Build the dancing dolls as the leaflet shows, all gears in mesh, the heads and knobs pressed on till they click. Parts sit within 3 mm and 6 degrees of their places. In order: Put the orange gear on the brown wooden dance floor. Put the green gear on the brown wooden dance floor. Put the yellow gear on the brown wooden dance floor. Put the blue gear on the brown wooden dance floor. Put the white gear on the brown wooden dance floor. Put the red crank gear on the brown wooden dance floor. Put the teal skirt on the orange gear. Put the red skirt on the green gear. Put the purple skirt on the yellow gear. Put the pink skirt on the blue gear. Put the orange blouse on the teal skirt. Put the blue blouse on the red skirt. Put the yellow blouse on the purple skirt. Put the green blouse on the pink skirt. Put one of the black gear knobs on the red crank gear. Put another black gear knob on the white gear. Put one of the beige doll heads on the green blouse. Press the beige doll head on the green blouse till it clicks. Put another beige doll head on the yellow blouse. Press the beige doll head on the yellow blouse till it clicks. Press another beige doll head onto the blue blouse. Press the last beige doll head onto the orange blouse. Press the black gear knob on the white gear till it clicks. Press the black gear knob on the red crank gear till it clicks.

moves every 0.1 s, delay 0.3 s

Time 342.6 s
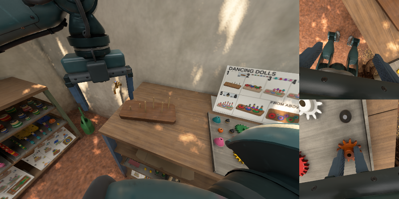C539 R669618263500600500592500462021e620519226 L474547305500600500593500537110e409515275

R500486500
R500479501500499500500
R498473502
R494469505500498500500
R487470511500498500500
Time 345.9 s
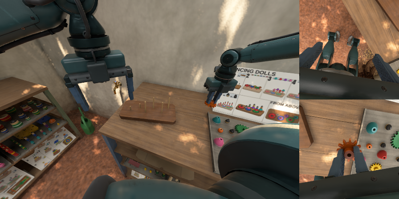C539 R576583348500600499600500502021e607499289 L474547305500600500593500537110e409515275

R456500522500496501500
R457501521501497500500e469501527
R459501520501498500500e475508525
R464500518501498501500e482514523
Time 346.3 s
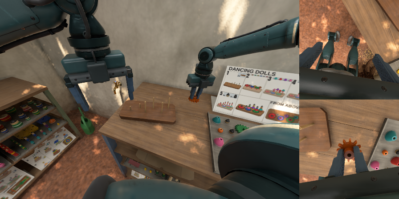C539 R558583358500600499600500507021e594498303 L474547305500600500593500537110e409515275

R470500516500498501500e485515519
R475502513
R480505510
R487508507
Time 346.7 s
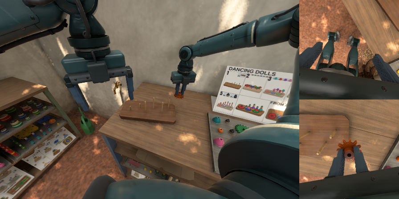C539 R543584365500600499599500510021e587501311 L474547305500600500593500537110e409515275

R494511503
R498510501
R499507500
R499503500
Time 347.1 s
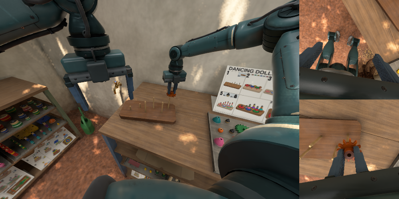C539 R535585370500600499599500511021e580504316 L474547305500600500593500537110e409515275

hold
hold
hold
hold
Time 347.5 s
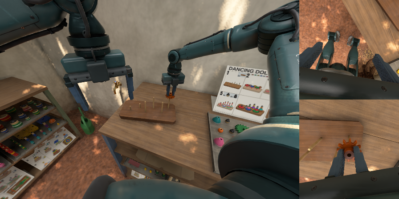C539 R534589370500600499599500511021e579505317 L474547305500600500593500537110e409515275

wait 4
R501502500
R501503501
R500504501
R500504500501499500500
R500504500
R500504500
